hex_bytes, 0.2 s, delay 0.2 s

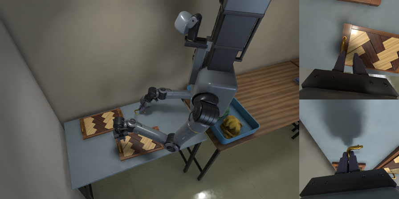R -28 1242 983, -42 90 -10, 49 14 -86, 9. L -156 1198 666, 0 100 0, 95 0 31, 26. Camera 1305, 3 75 66, 100 -4 0

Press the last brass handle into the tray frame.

7C78607D987D7006AFEFE800800800800800800B92
